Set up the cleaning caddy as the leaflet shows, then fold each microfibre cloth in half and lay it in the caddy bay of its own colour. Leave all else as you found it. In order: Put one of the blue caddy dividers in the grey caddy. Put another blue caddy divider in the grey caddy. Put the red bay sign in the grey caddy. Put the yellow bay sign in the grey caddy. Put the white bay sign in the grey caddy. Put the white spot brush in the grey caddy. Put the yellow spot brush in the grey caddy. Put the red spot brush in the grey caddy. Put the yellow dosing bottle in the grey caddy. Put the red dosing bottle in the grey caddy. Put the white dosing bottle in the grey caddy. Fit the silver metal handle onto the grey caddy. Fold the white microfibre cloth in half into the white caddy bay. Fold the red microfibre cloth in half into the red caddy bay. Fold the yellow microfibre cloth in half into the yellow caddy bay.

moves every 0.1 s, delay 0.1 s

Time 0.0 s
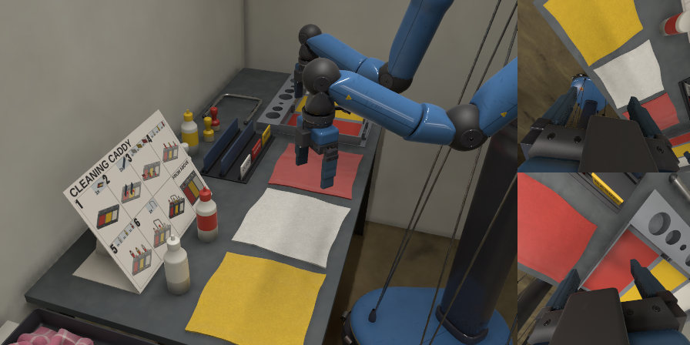C534 R540683634500600500454500589094e596635579 L530652479500600500454500589094e605619473

hold
B500497498
B500491492
B499482484
B499474476
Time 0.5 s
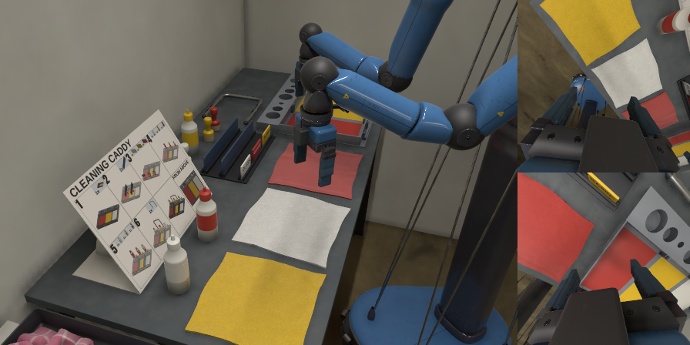C534 R541682640500600501456499590094e596635584 L527652484500600501456499590094e602619478

B499466470
B498460465
B497456461
B497454458
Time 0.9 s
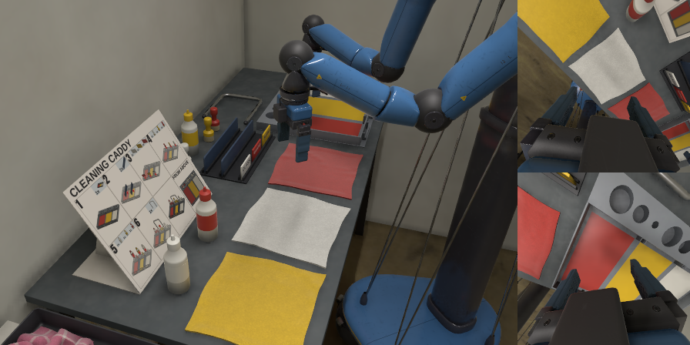C534 R545683664500600500465500594094e595635599 L517652510500600500464500593094e594619493

B497454458
B497454458
B497457461
B498461465
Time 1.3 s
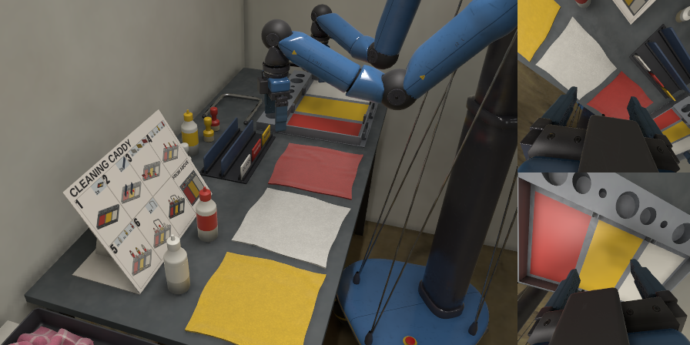C534 R558683699500600500478500598094e598635631 L508652551500600500478500598094e580619527

B499467470
B499474476
B499482483
B500491492
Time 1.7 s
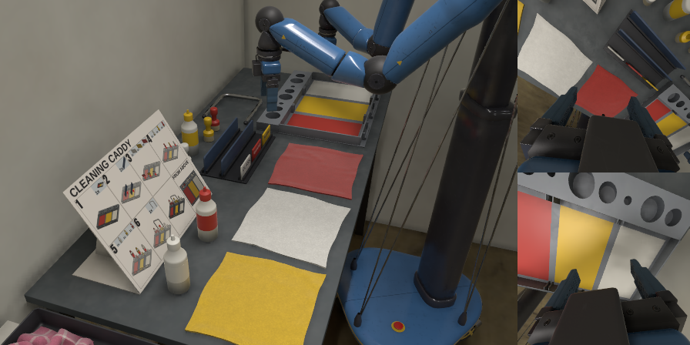C534 R566684718500600500486500599094e602635646 L505652574500600499485501599094e575619543

hold
hold
L500500497
hold
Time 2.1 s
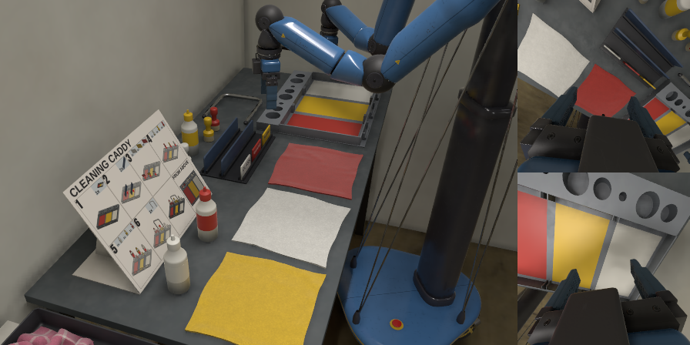C534 R567683717500600500486500599094e602635647 L506652574500600500486500599094e575619544

R500501502
hold
hold
hold
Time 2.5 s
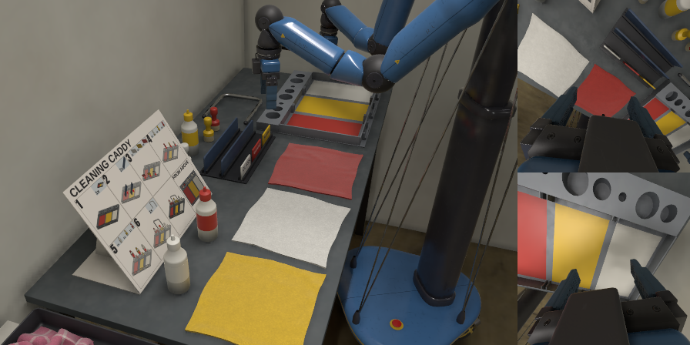C534 R566683718500600500486500599094e602635647 L505652575500600500486500599094e575619544

hold
R497498495500499500460 L502501492500500501500
R494498493500498500460 L502501492
R496499496500498500460
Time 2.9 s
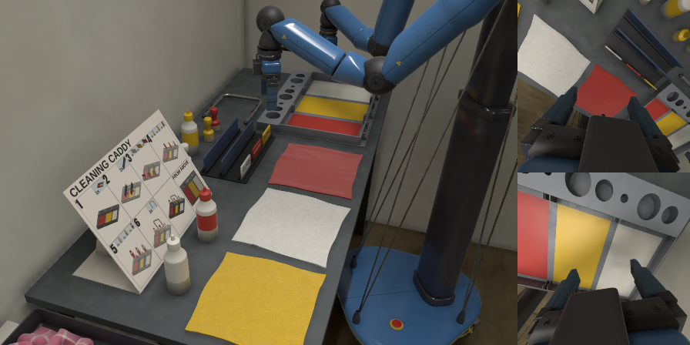C534 R565682716500600500485500599094e602636646 L506652572499600500486500599094e576620543

R499500499
hold
R500500500500500500460
R500499500500500500469
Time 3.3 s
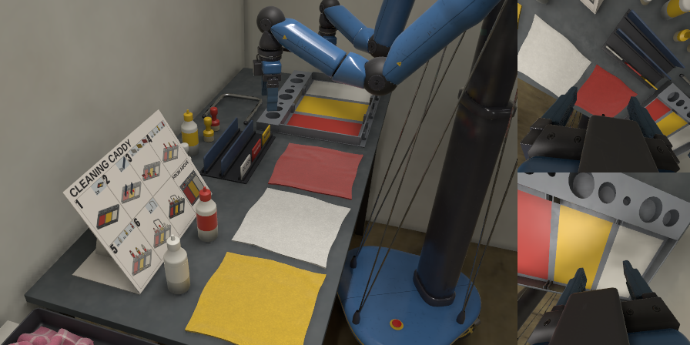C534 R565683716500600500484500599061e602636646 L506652572499600500486500599094e576620543

hold
hold
hold
R498499496500499500500 L500501491500499504500
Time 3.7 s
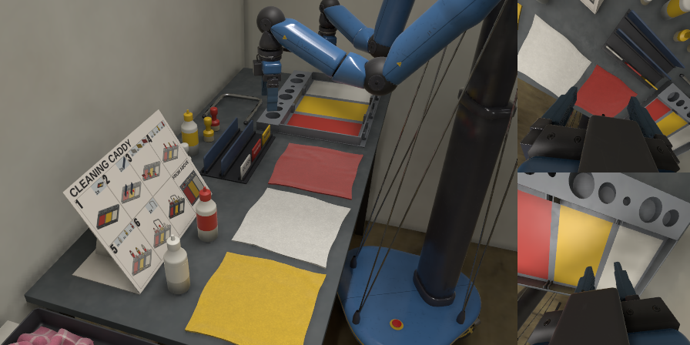C534 R565682716500600500484500599038e602635646 L506652572499600500486500599094e576620543

R494498492500497500500 L500502480499499507500
R490497488500495500500 L500504468498498510500
R488495485500494500500 L501504459498498512500
R486495482500494500500 L504504455498498512500
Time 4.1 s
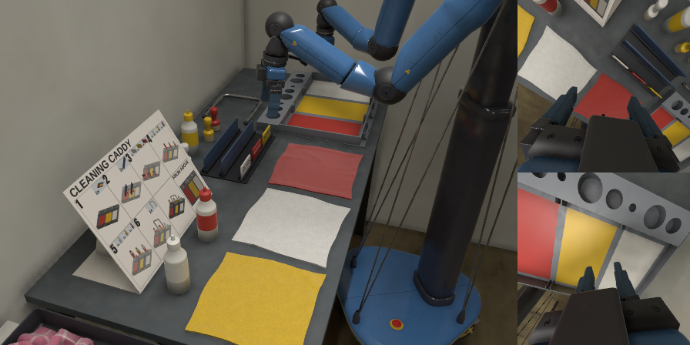C534 R561682712501600500478500598038e602636644 L506654562487599498483500599094e581624538

R485495482500494500500 L509502454498498511500
R486495483500493500500 L514502456498498508500
R486495483500493501500 L518502459498498506500
R485495483500493501500 L520501460498498505500
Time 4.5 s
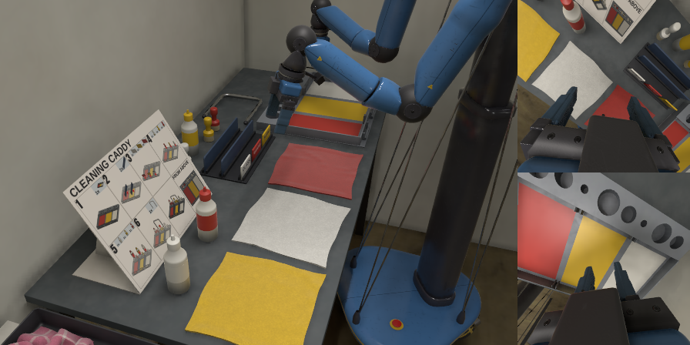C534 R554679703500600501467499595038e602636640 L511655539472596495480500598094e598633527

R484495482499493500500 L521501460498498504500
R484495481499493500500 L522500459499498504500
R485496481500493500500 L523500459499499504500
R485496481500494500500 L523501460499499504500
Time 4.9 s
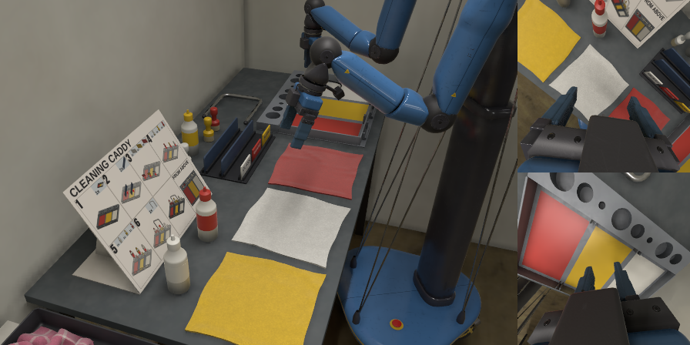C534 R547677695501600500457500590038e601637639 L521655521465594493478500598094e612637522

R484495482500494500500 L523501460498498503500
R485495483500493500500 L522500459498498504500
R485495483499493501500 L520500458499498504500
R485495483499493501500 L520501458499498504500
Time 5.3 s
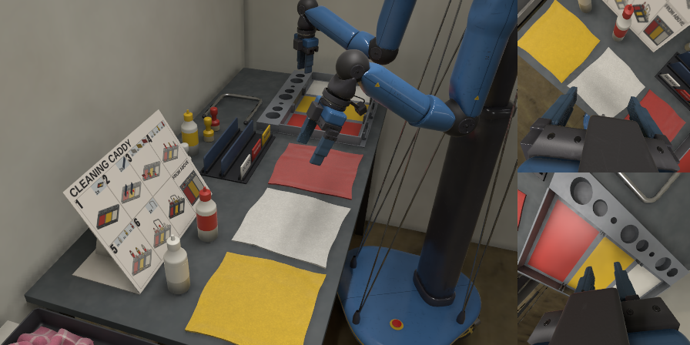C534 R540675687500600500448500586038e600637638 L531655503460591491476500597094e624638521

R485495483500493500500 L521502458498498504500
R484496482500493500500 L522501459498498504500
R484496482500494500500 L522499461499498504500
R486496484500494500500 L520499464499498503500
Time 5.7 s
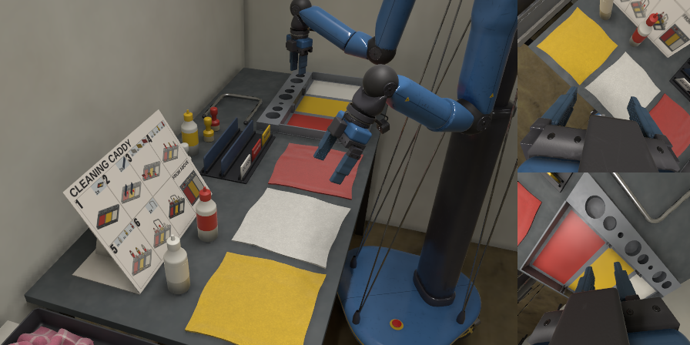C534 R533673679500600501440500580038e597636637 L541655485455588488473499596094e632637524

R489496487499495500500 L516499469498498503500
R491497491499496500500 L511500477
R494498494 L508501486499499501500
R497499497500499501500 L504500494
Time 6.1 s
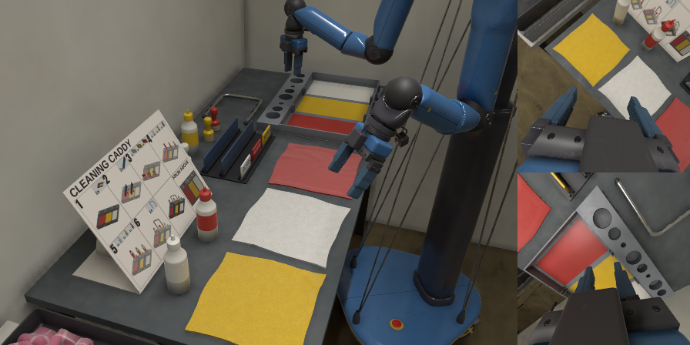C534 R529672675500600500435500576038e596636637 L546655474452587486472500596094e632637526

hold
L500500500500500500500
L500500500
R500499499
R496499493500498499500
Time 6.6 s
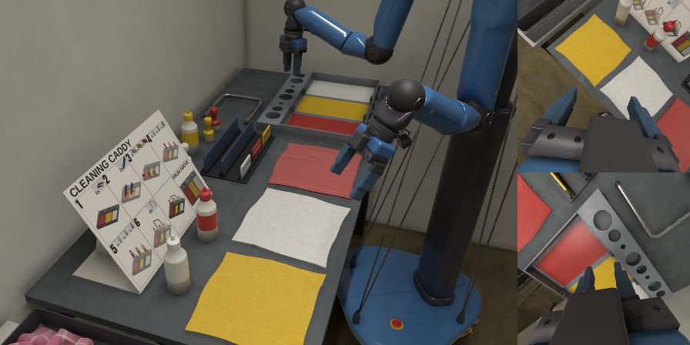C534 R529672674500600500435500576038e596636637 L546656474452586486472500596094e632637527

R490499485500496499500
R484498476500495500500
R480497470500494500500
R477497466500492500500
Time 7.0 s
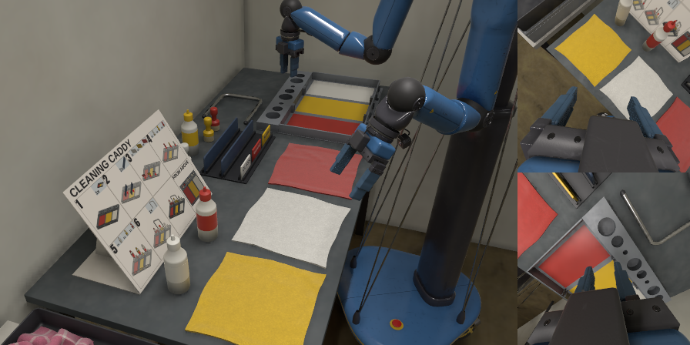C534 R524671666500600500430500571038e593636636 L546655474452586486472500596094e632637526

R476498465500492500500
R475499464500492500500
R475498463499492501500
R475497462499492501500
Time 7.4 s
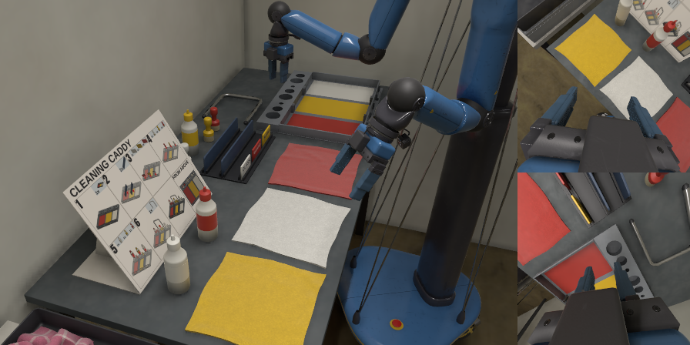C534 R514670652501600501423500563038e588635634 L546655474452586486472500596094e632637526

R475497462499492500500
R477497462500492500500
R478496463500492500500
R477496463499492500500
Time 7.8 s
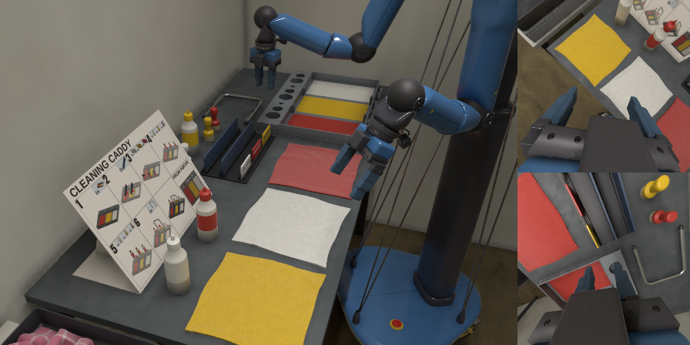C534 R503669636501600501415500553038e580632630 L546655474452586486472500596094e632637526

R476496464499492500500
R475497464500492500500
R475497465500492501500
R478497467499492501500
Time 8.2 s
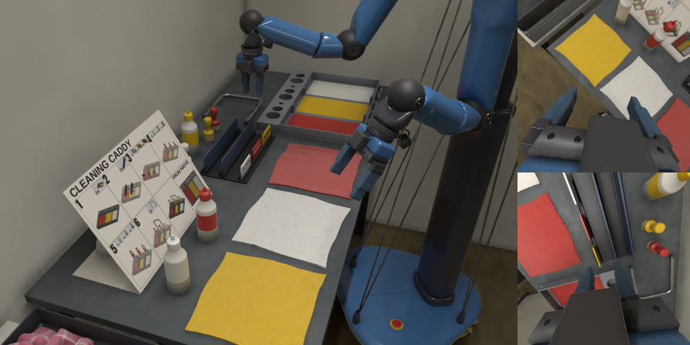C534 R491668617501600501409501541038e567626623 L546655474452586486472500596094e632637526

R482497472499494500500
R487498480500496500500
R491500487500497501500
R496500493
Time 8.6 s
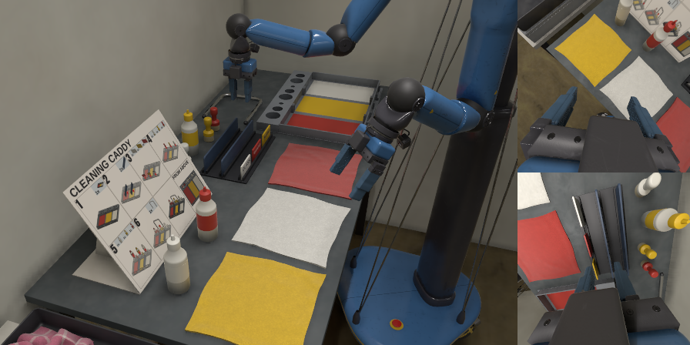C534 R483667606501600501406501533038e560622619 L546656473452586486472500596094e632637526

hold
hold
hold
hold
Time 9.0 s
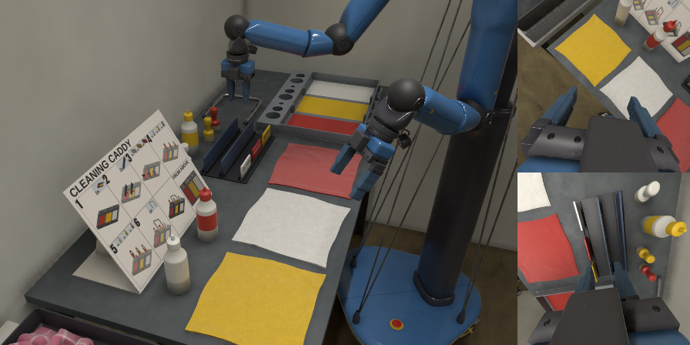C534 R483667605500600501405500532038e560622619 L546655474452586486472500596094e632637526

hold
R500500501
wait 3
R500501500 L500501500
R500507500e499507500 L500507500e500507500
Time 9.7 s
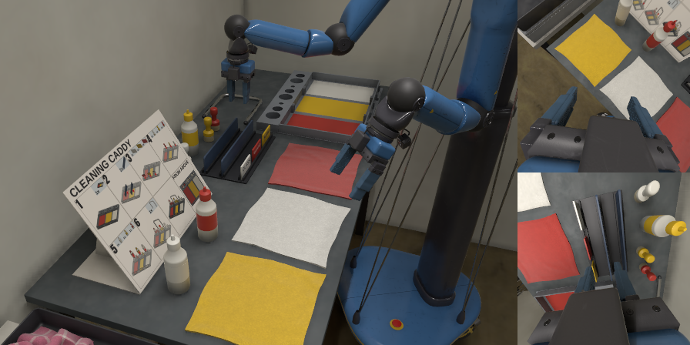C534 R483667605500600500405500532038e560622619 L546656474452586486472500596094e632637527

R500515500e499516500 L500515500e500516500
R500521500e500521500 L500521500e501521500
R500525500e500521500 L500525500e502520502
R500524500e500520500 L500524500e502520501
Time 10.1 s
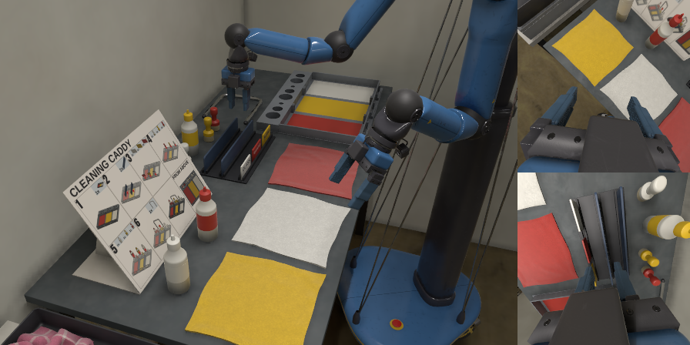C534 R483677605500600501405500532038e560630619 L546665474452586486472500596094e633645527

R501521500e500520500 L500521500e500520500
R500518500e500520500 L500519500e500520500
R500519500e499520500 L501519500e500520500
R500519500e499520500 L501519500e500520500
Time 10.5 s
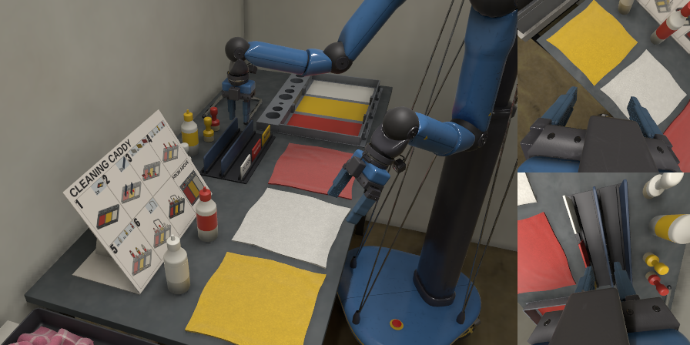C534 R483686605500600501405500532038e560639619 L546674474452586486472500596094e633654527

R501520500e500520500 L500519500e500520500
R500517500e500519500 L500517500e499520499
R500512500e498518500 L500512500e497519498
Le498511498
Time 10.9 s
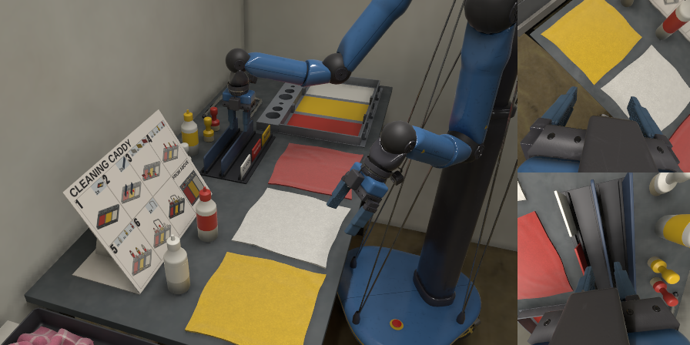C534 R483693605500600501405500532038e560647619 L546682474452586486472500596094e633663527

hold
hold
hold
hold
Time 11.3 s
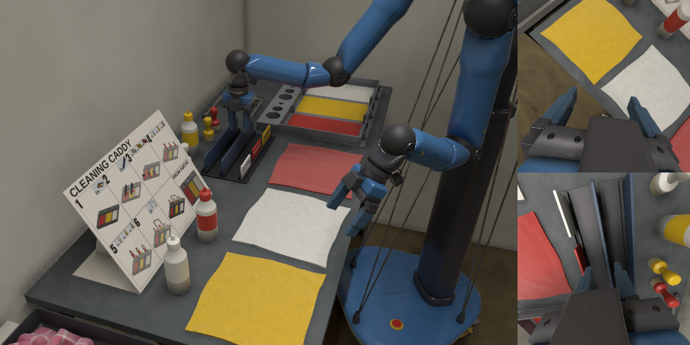C534 R483693605500600501405500532038e560648619 L546682474452586486472500596094e632664526

hold
hold
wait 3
R499504501
R498509502
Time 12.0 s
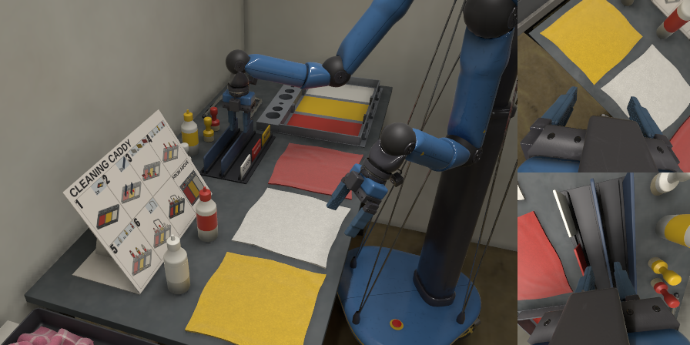C534 R483694605500600501405500532038e560648619 L546682474452586486472500596094e632664526

R497514503
R496518503
R497520502
R499521501
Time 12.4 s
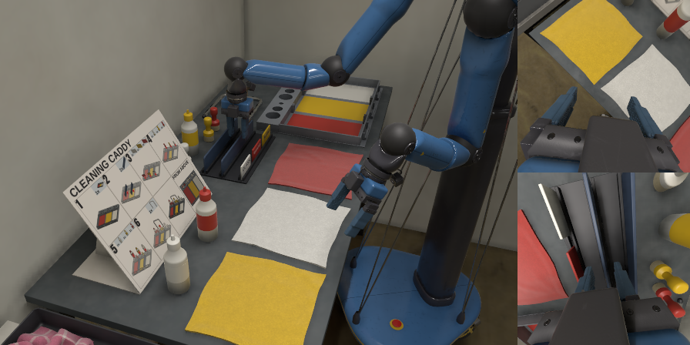C534 R481702607500600500405500532038e559648620 L546682474452586486472500596094e632664526

R501520500
R501517500
R501512500
R500508501
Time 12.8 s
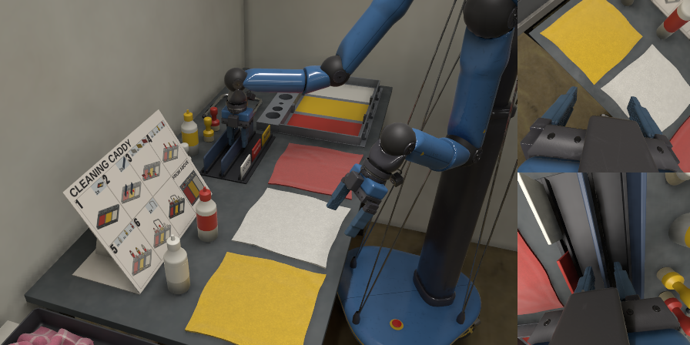C534 R481709607500600501405500532038e560648620 L546682474452586486472500596094e632664526

hold
R500501500
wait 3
R500499500500500500462
hold
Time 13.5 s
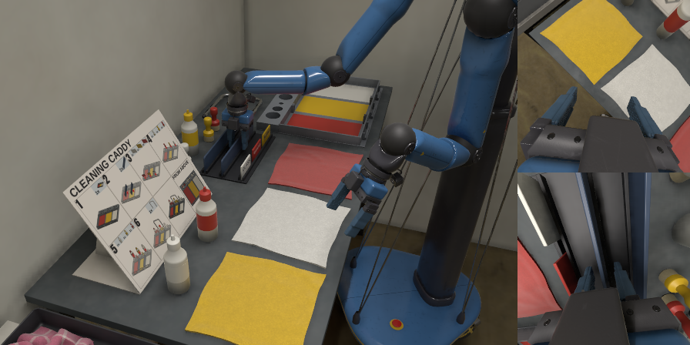C534 R481711607500600501405500532038e560648620 L546682474452586486472500596094e632664526

hold
hold
hold
hold
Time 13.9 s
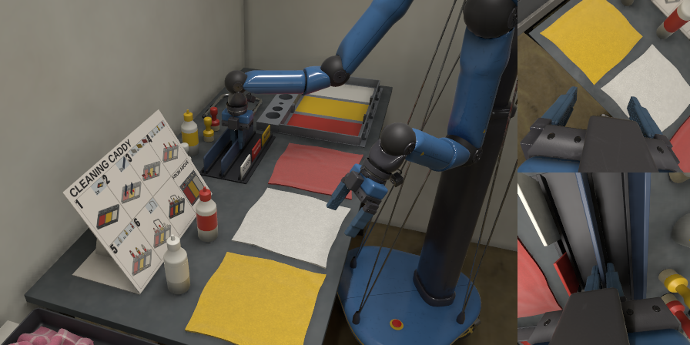C534 R481710607500600501405500532010e560648620 L546682474452586486472500596094e632664526

hold
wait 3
R500491500
R500481500
R500471500
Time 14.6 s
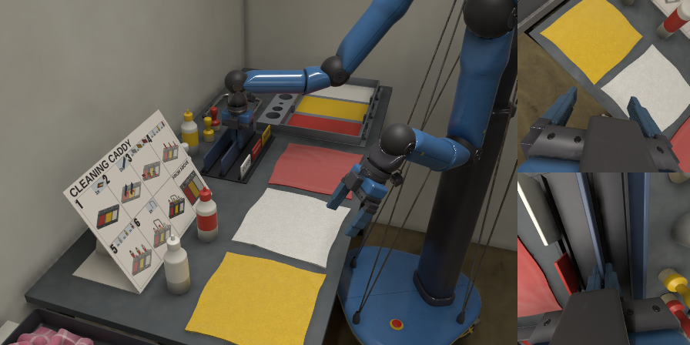C534 R481708607500600500405500532010e560648620 L546682474452586486472500596094e632664526

R502465502
R509470513500503500500
R517481526500507500500
R523491534500510500500
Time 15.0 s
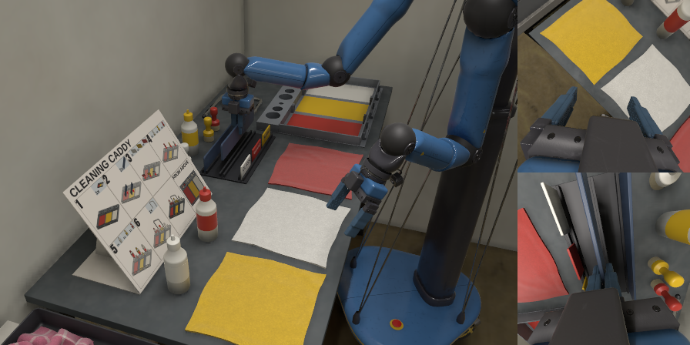C534 R483696609500600501406499534010e561649621 L546682473452586486472500596094e632664526

R525498536500510499500
R526502537500510499500
R525502537500510500500
R525501536500510500500
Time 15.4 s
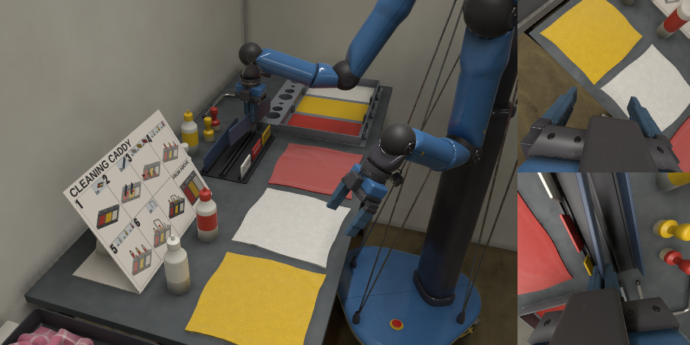C534 R495694627500600500413500550010e574656629 L546682474452586486472500596094e632664526

R525501536501510499500
R526501536501510499500
R526501535500510500500
R527501535500511500500
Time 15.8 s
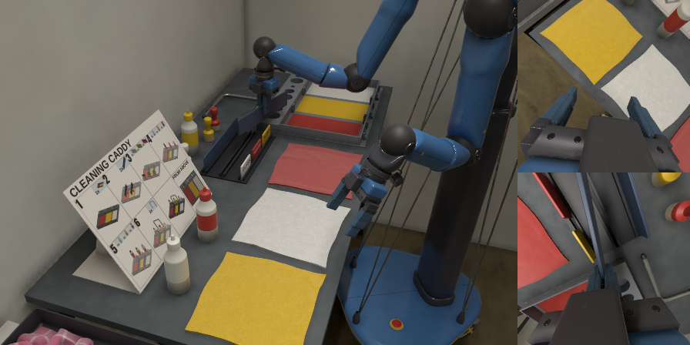C534 R506694643500600500422500563010e583660633 L546682474452586486472500596094e632664526

R529501535500512500500
R531502534501514500500
R532502532501516499500
R532502531500516499500
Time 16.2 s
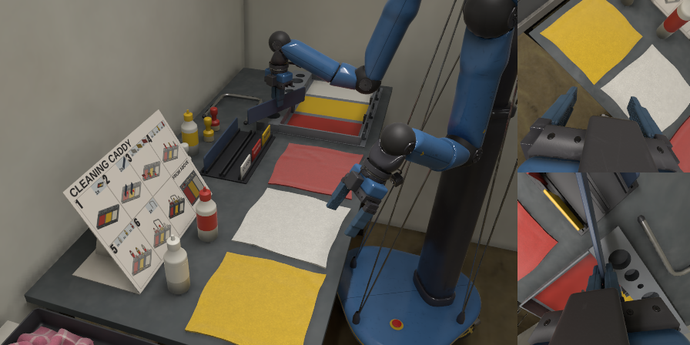C534 R519695658500600500436500577010e593662635 L546682474452586486472500596094e632664526

R532502531500516500500
R532502531501516500500
R531502531501516499500
R532502531500516499500
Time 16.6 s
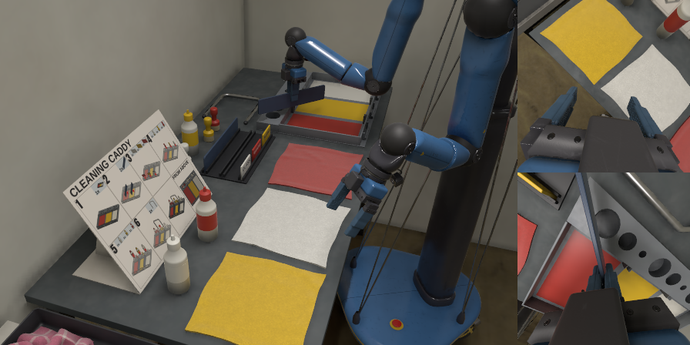C534 R534696672500600500457500590010e600663635 L546682474452586486472500596094e632664526

R533501531500515500500
R534500531501515500500
R534501531501516499500
R532501530500516499500
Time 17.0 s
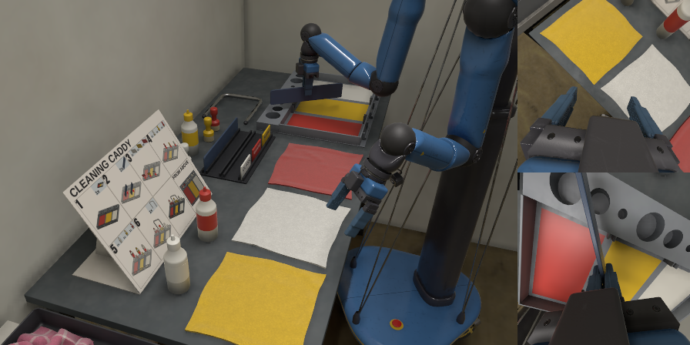C534 R549697686500600500480500598010e605664634 L546682474452586486472500596094e632664526

R531500530500516500500
R531501531501516500500
R532502532501516499500
R531502532500515499500
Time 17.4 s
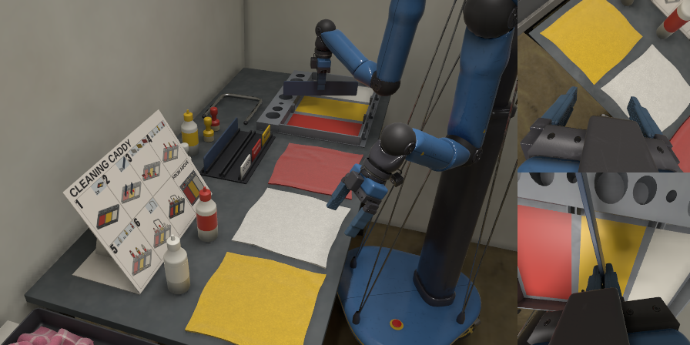C534 R563698699500600500505500600010e606663637 L546682474452586486472500596094e632664526

R530501532500515500500
R528501530501514500500
R524502525501512499500
R515504516500508499500
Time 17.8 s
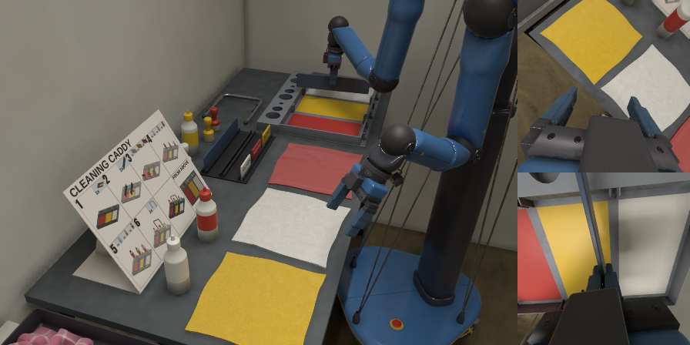C534 R576699712500600500527500596010e605663642 L546682474452586486472500596094e632664526

R507507507
R502505502501501500500
hold
hold
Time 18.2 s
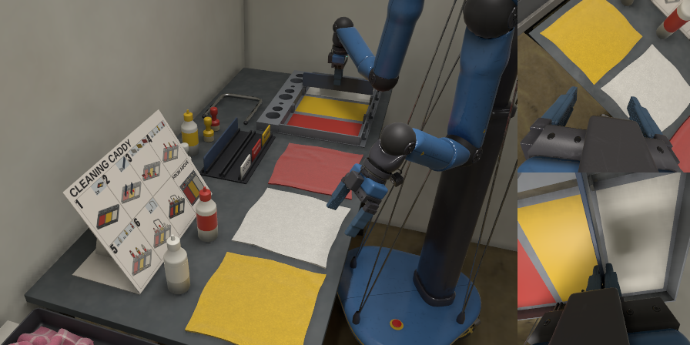C534 R579701715500600500532500595010e606663643 L546682474452586486472500596094e632664526

hold
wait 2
R501501499
R501502498499500500500
R501503498
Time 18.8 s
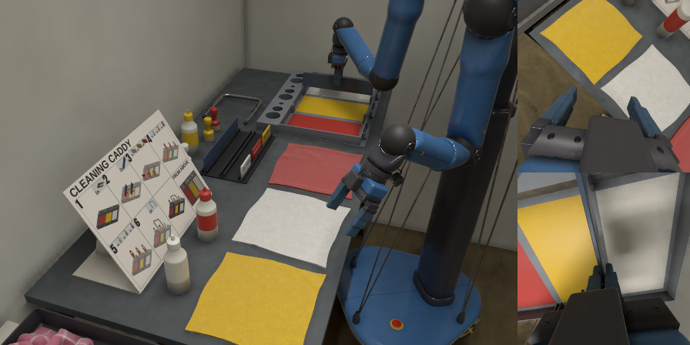C534 R579701715500600500532500595010e606663642 L546682474452586486472500596094e632664526

R501504499
R501505500
R500505501
R500504501
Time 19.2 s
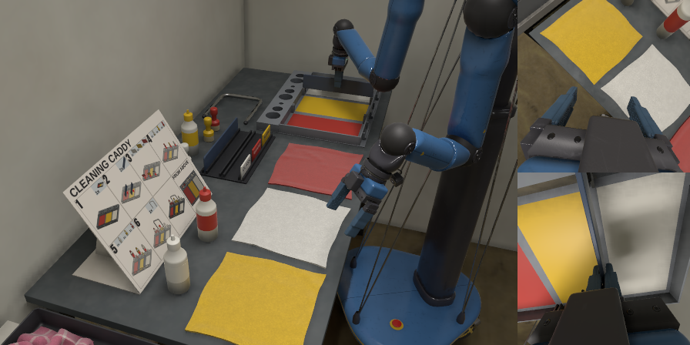C534 R579703715500600499532501595010e606663642 L546682474452586486472500596094e632664526

R500504500
R501505499
R501506499
R500505501
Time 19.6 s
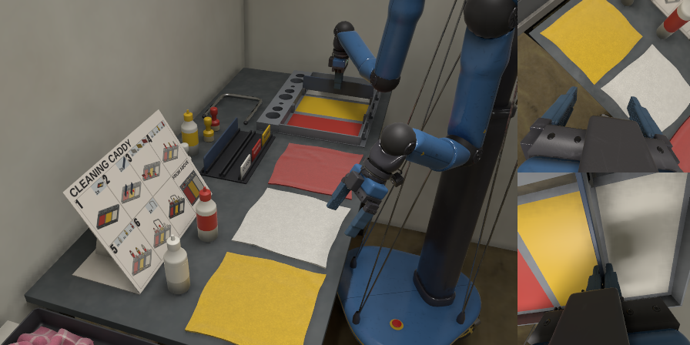C534 R580705715499600500532501595010e606663641 L546682473452586486472500596094e632664526

R499504501
R500504500
R501504499
R501504499
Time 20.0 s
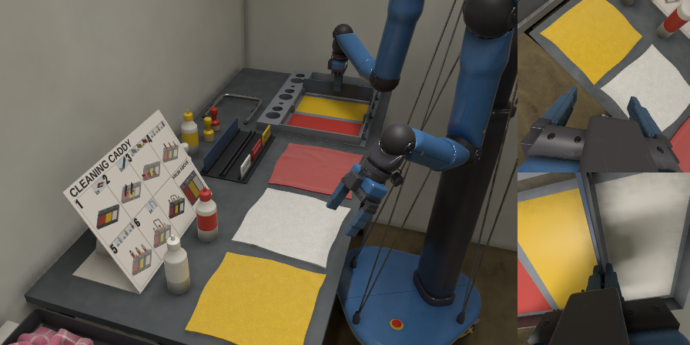C534 R580708715500600499532501595010e606663641 L546682474452586486472500596094e632664526

R501505500
R500505500
R500504500
R500504500
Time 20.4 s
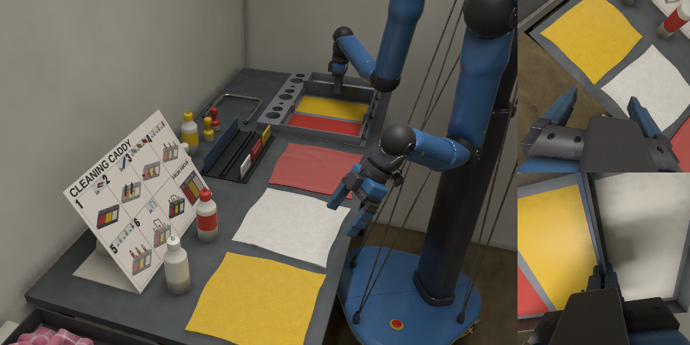C534 R580710715500600499532501595010e606663641 L546682474452586486472500596094e632664526

R501503500
R500504500500500500500
hold
R500500500
